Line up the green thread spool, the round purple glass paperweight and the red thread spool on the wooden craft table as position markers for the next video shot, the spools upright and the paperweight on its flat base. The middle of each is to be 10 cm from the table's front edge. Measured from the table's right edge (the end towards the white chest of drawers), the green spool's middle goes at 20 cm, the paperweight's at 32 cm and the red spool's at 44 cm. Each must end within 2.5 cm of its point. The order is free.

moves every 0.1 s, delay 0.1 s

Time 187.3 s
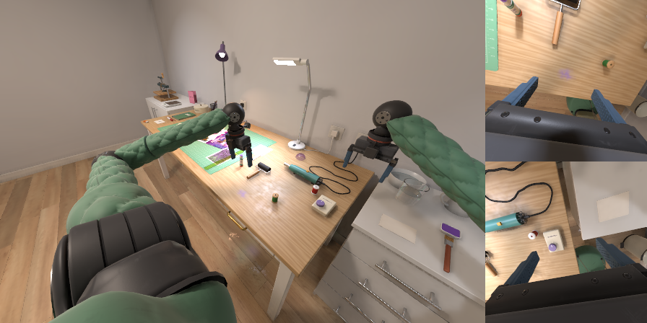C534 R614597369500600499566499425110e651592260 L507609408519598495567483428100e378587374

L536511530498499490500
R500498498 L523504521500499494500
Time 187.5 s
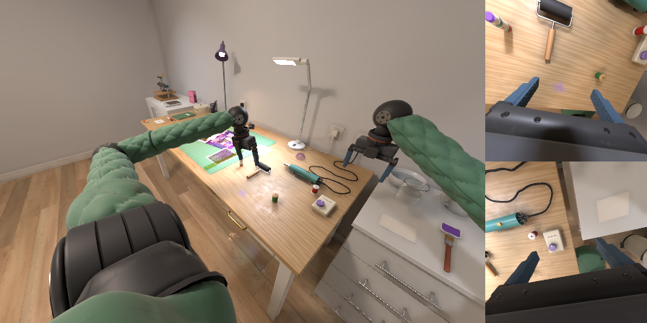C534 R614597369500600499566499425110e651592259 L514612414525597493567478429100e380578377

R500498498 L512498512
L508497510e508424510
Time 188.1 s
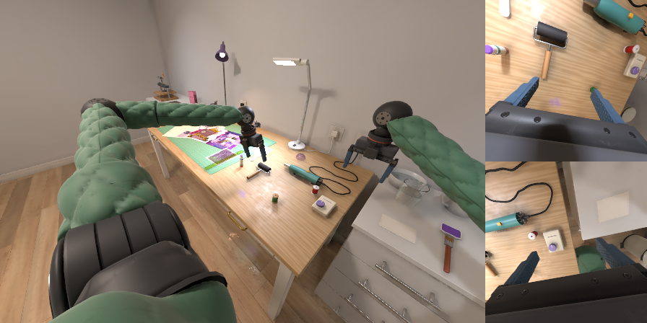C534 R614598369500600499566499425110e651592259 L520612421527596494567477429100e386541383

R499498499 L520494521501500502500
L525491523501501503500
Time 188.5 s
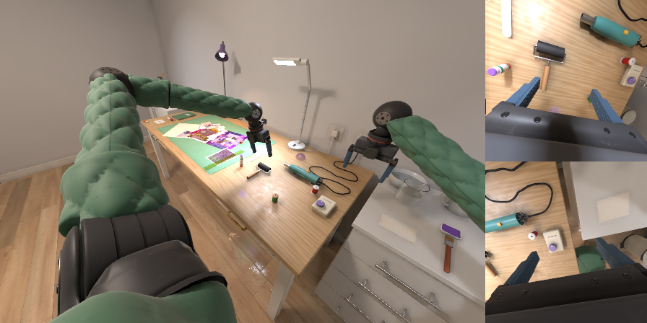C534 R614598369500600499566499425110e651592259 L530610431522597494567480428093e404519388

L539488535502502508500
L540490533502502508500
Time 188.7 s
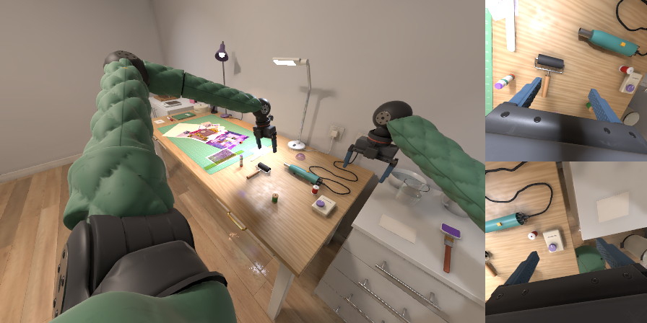C534 R614598368500600499566499425110e651592259 L538608439516599495567485427091e419510391

L542493533503501508500
L543495532503501508500
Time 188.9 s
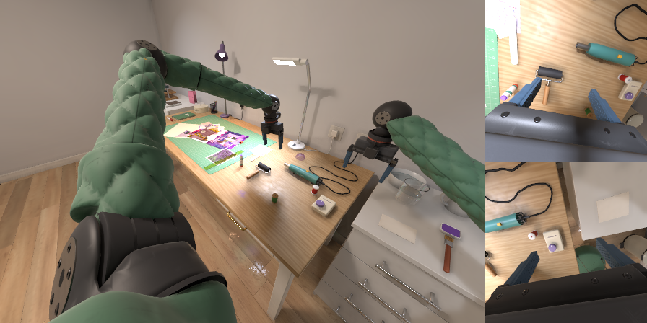C534 R613598368500600499566499425110e650592259 L547607446511599496567490426091e433505394

L545500531503501507500
L545505530502501506503
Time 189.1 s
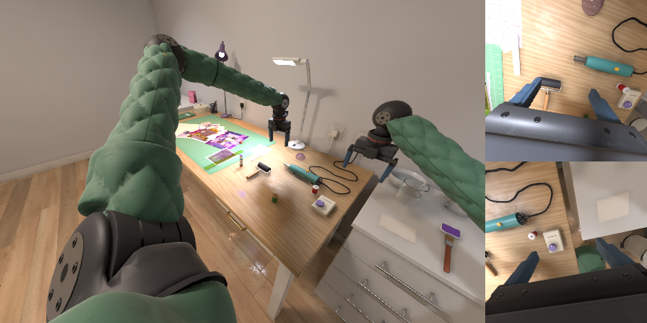C534 R613598368500600499566499425110e650592259 L556607452505600497567495426091e448503396

L545510529502501505500
L545513527502500504500
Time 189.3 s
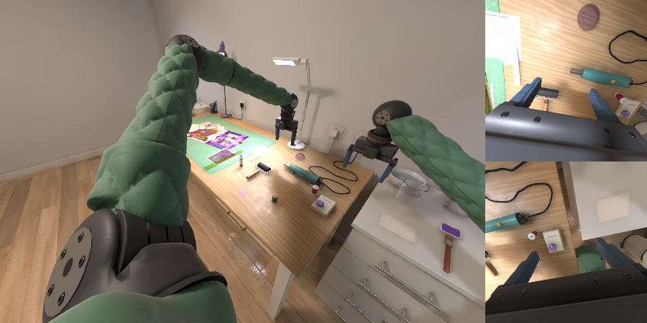C534 R613598368500600499566499425110e650592259 L568610460500600498566498425094e462505397

L544517525502500503496
L544521524
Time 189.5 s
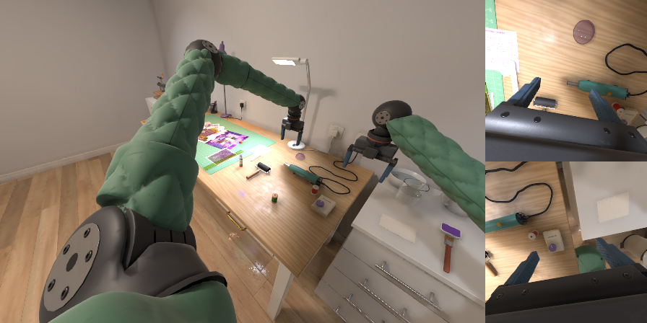C534 R613598368500600499566499425110e650592259 L575613464499600499566500425094e475509399

L540525522
L533525518e563532498
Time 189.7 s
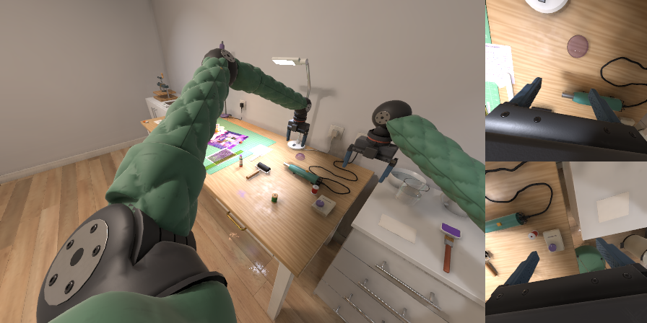C534 R613598368500600499566499425110e650592259 L584619468498600499566500425090e486516399

L519515510502500500500
L506502503
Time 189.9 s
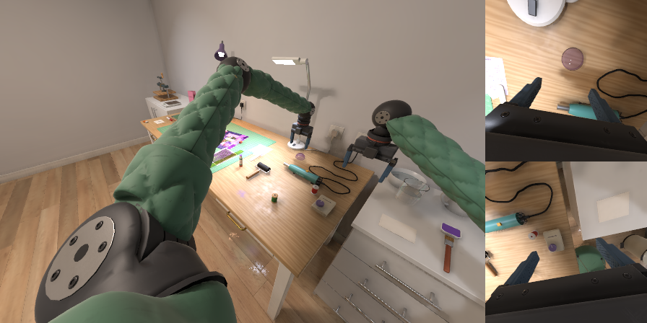C534 R612598368500600499566499425110e649592259 L589624471498600499566501425090e495517398

hold
L497496500
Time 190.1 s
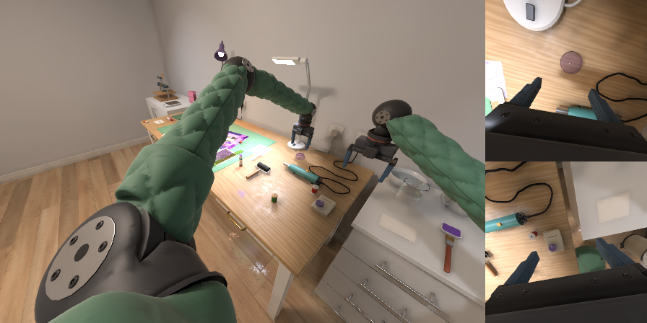C534 R612597368500600499566499425110e650592259 L589623471498600500566501425090e495517398

R500499499
hold
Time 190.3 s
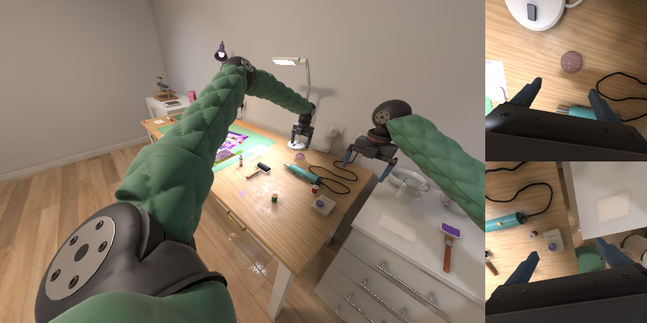C534 R613597368500600499566499425110e650592259 L589623471498600500566501425090e495517398

R500499499 L500498499
L499496498
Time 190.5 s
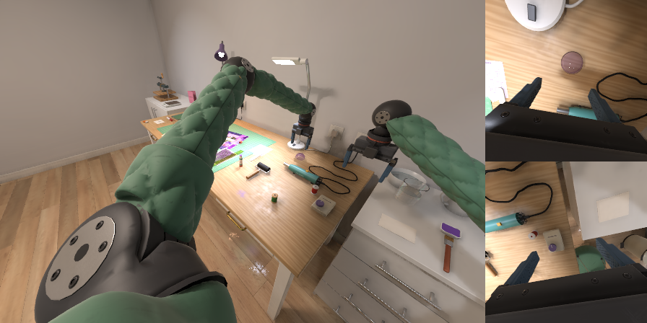C534 R613598368500600499566499425110e650592259 L589623471498600500566501425090e495517398

hold
hold
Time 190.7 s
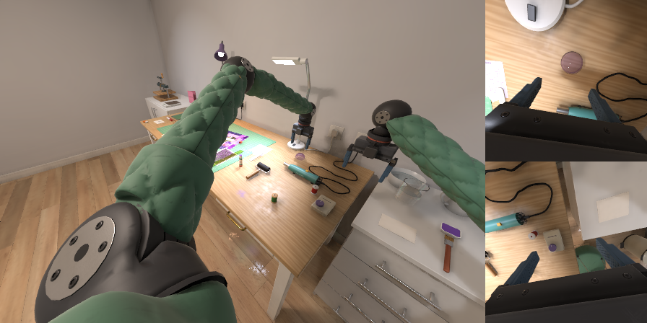C534 R612598368500600499566499425110e650592259 L589623471498600500566502425090e495517398

L499498498
hold
hold
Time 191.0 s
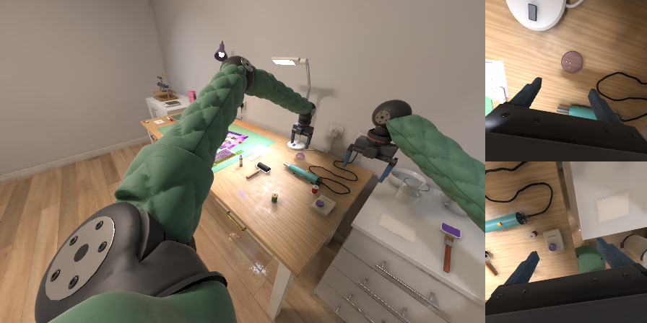C534 R613597368500600499566499425110e650592259 L589623471498600500566502425090e495517398

R500503499e498506503 L499503499e513517500
R500511498e498514503 L499511498e513525500
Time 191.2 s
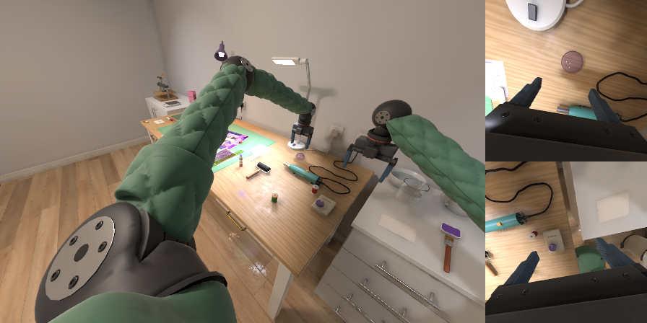C534 R613597368500600499566499425110e650592259 L589623471498600500566501425090e495517398

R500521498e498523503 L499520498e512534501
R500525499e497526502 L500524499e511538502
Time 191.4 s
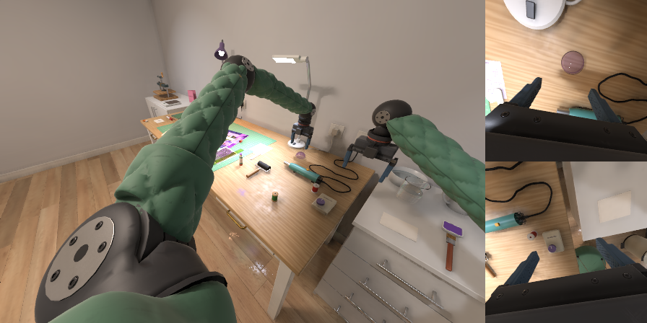C534 R613598368500600499566499425110e650590259 L589623471498600500566502425090e495515398

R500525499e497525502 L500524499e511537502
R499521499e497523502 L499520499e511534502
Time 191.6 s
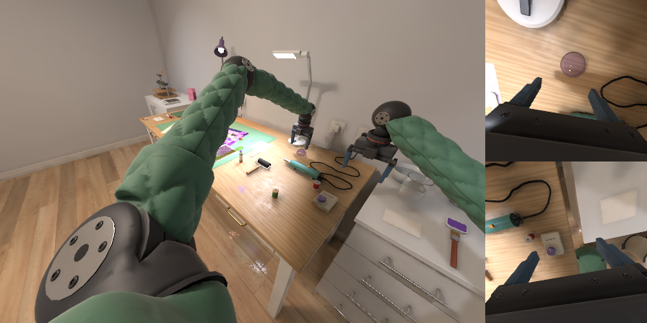C534 R613599368500600499566499425110e650591259 L589625471498600500566501425090e495516398

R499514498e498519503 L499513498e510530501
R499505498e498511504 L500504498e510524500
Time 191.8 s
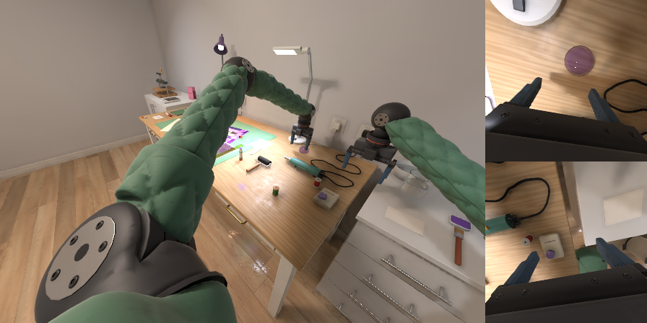C534 R613599368500600499566499425110e650592259 L589624471498600500566502425090e495517398

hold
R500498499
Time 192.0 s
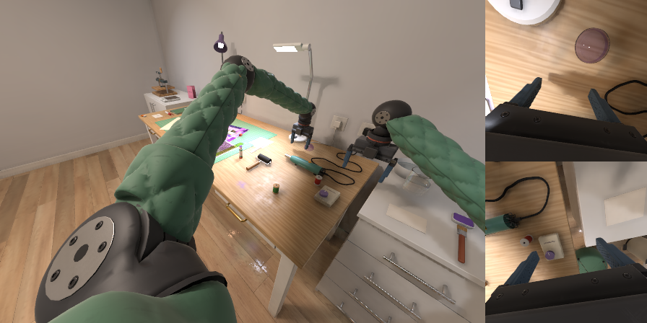C534 R613597368500600499566499425110e650591259 L589622471498600500566502425090e495516398

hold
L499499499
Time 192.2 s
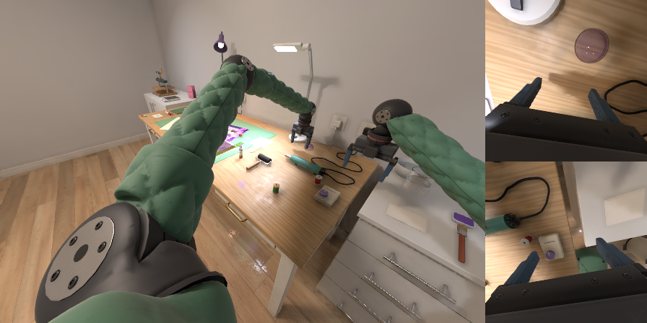C534 R613597368500600499566499425110e650591260 L589622471498600500566502425090e495516398

L500499499501500499500
L506497501504502494500
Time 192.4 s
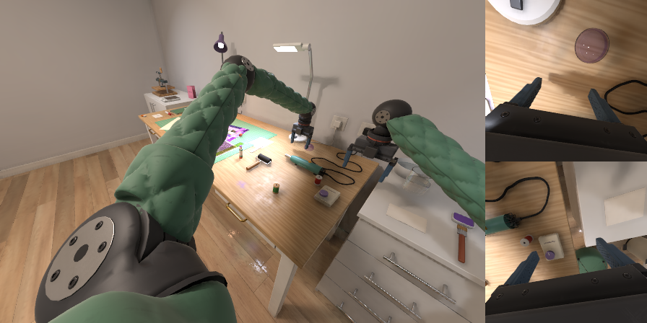C534 R613597368500600499566499425110e650591260 L589623471498600501566501425090e495516398

L512494502507504490500
L514493503509505487500
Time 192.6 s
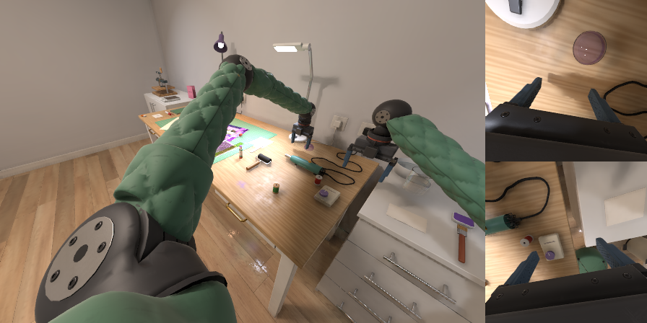C534 R613597368500600499566499425110e650591259 L591622472505600505564500423090e492516398

L515493503510506486500
L513494504510506485500
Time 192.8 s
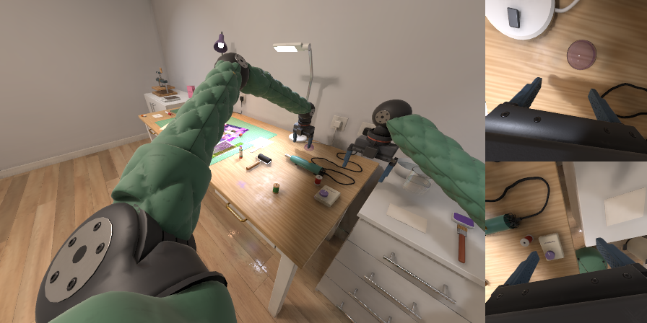C534 R613597368500600499566499425110e650591260 L594621473515598511561500421090e488514399

L514495503510506485500
L513496503510506485500
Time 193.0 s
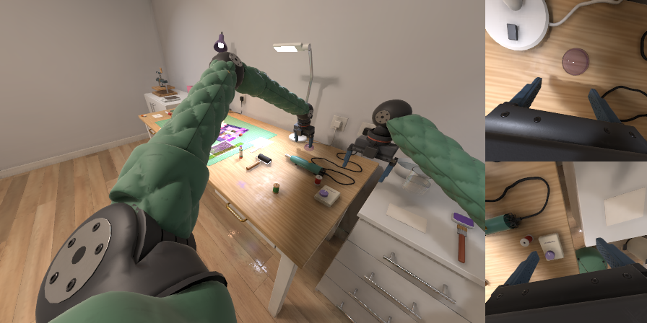C534 R613597368500600499566499425110e650591260 L597620474526595517557499418090e484514399

L514496502510506486500
L515499503510505486500e499515505
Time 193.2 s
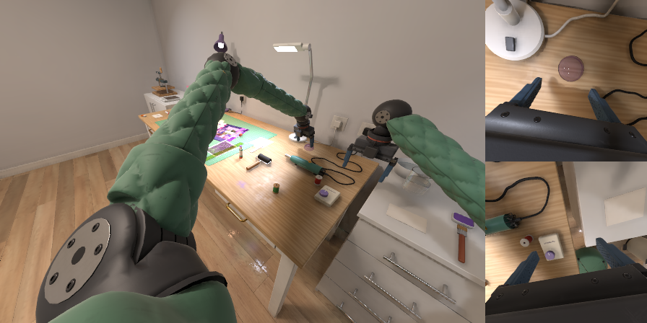C534 R613597368500600499566499425110e650591259 L600620475536591522554499416090e481515400

L518504505509505487500
L519513506506503492500
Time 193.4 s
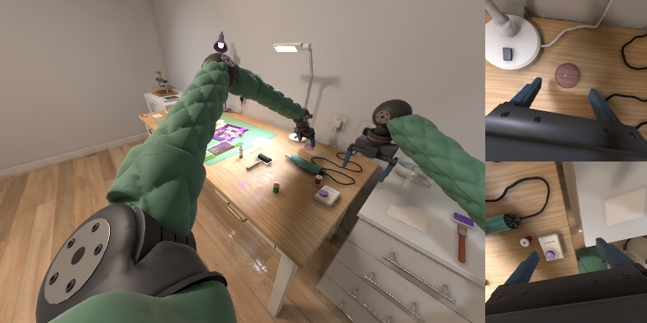C534 R613597368500600499566499425110e650591260 L604620476545585526551500414090e481516401

L517521507e533523502
L514521505e542514497
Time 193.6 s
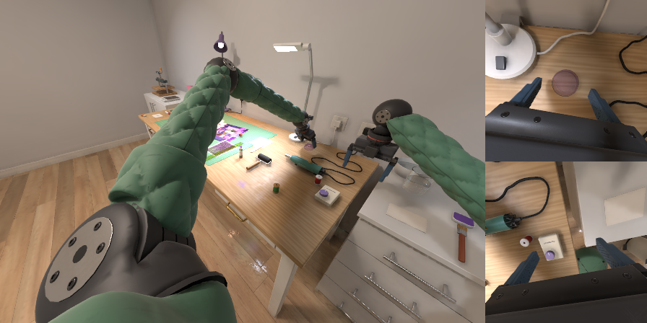C534 R613597368500600499566499425110e650591260 L607625478548584528550500413090e485519401

L509513504e539508495
L503505502e526510497
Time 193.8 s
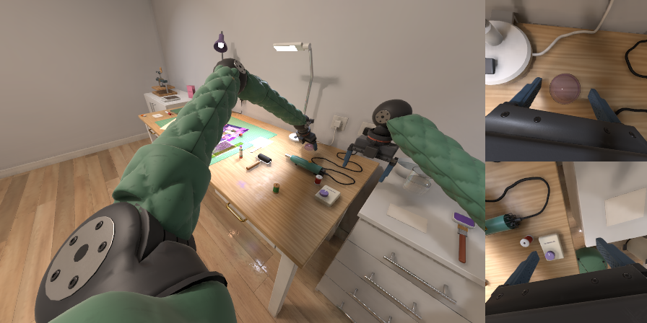C534 R613597368500600499566499425110e650591259 L609629479548583528550500413090e492518399

hold
hold
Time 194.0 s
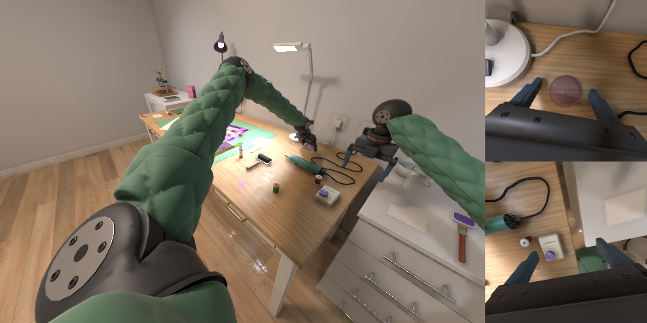C534 R613597368500600499566499425110e650591260 L609629480548583528550500413090e493517398

L500498498500500500460
L501498498500500500460
